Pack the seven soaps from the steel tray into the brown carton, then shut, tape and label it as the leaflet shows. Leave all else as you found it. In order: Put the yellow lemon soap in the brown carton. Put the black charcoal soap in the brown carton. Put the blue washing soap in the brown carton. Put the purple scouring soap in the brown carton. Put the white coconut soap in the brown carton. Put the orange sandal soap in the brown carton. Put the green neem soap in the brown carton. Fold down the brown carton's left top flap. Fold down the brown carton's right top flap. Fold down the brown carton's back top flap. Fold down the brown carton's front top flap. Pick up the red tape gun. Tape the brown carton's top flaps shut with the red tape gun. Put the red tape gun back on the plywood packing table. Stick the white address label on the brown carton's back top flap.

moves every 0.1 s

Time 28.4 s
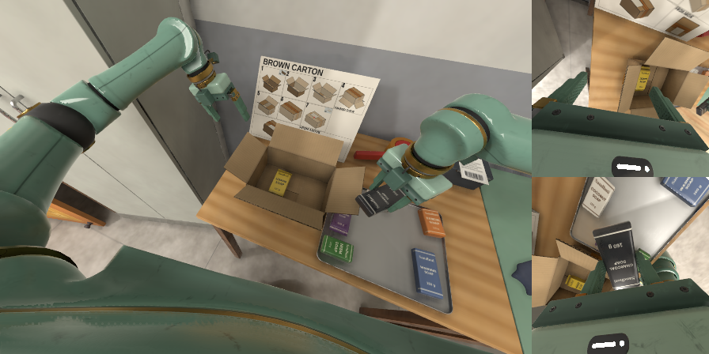C556 R570605303499600498543499410054e625545258 L477598367537593501586466462110e408561315

R451501531501473500500
R451502531501473501500
R452503531501474501500
R452503531501474501500
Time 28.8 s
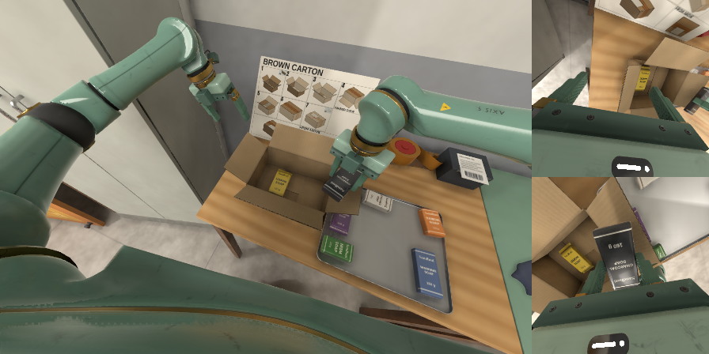C556 R550606316500600498575499434054e609545277 L477598367537593501586466462110e408561315

R451503532501473501500
R454503530501475500500
R471502519501484500500
R489500506
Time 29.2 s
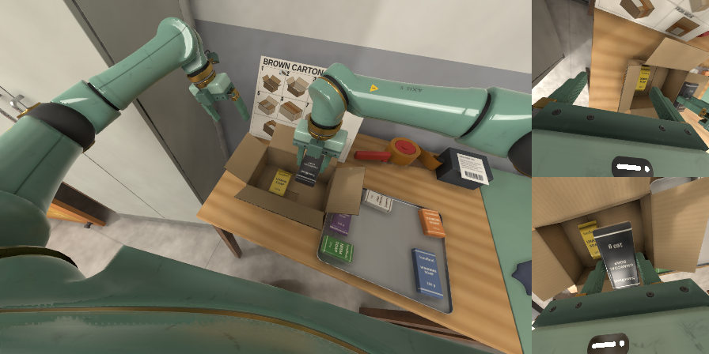C556 R532608328501600497592498462054e591544288 L477598367537593501586466462110e409561314

hold
hold
hold
hold
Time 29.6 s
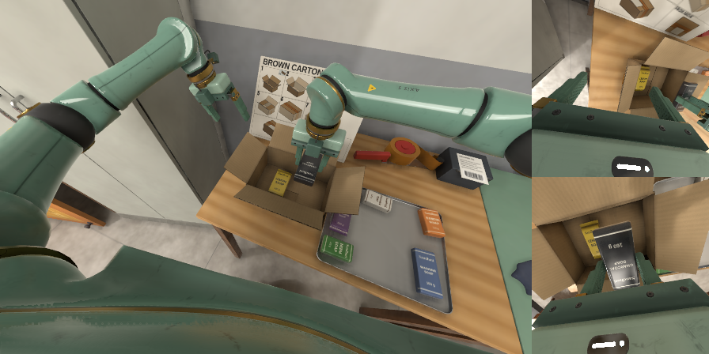C556 R532608328500600498593499462054e591544288 L477598367537593501586466462110e408561315

R500521499
R501543499
R500554498
R500554498
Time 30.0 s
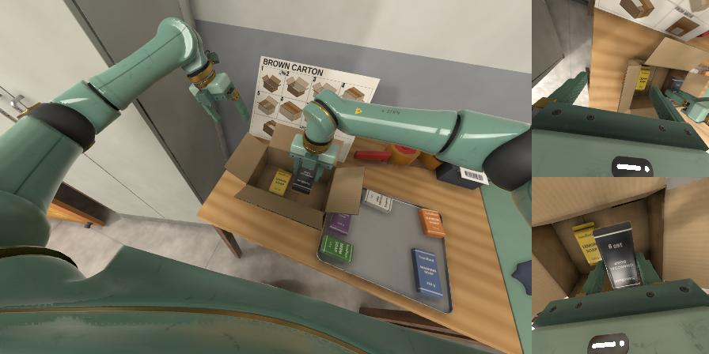C556 R532620328500600498593499462054e589553288 L477598367537593501586466462110e408561315

R499554499
R500551501
R501538502
R501524501501500500515
